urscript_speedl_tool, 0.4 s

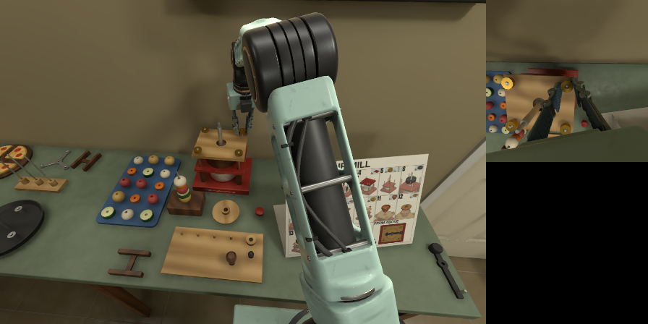R -3 493 645, -3 98 20, 98 -1 19, 27. Base. Head 4 46. Camera 706, 0 72 69, 100 0 0

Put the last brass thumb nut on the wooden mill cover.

speedl(in_tool([0.000, -0.004, -0.002, -0.38, 0.01, 1.97]), a=5)
rq_move(229)
set_base([0.000, 0.000, 0.000])
set_head([0.00, 0.00])
